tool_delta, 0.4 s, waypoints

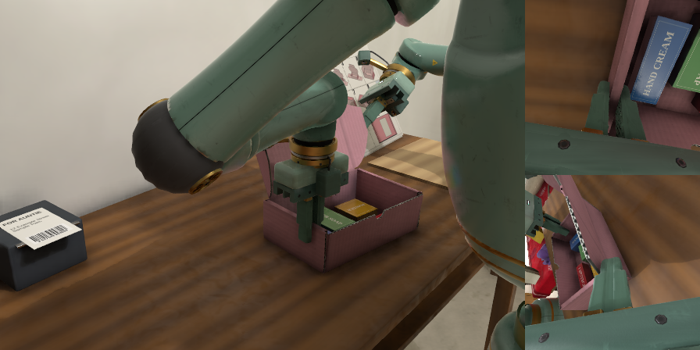R 194 329 1045, -60 53 -60, -36 49 79, 0. L 72 407 755, 0 100 0, 78 0 63, 9. Base. Camera 463, 0 38 92, 100 0 0

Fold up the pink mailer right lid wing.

R500489500503500498516 L500500504500500500491 B500500500
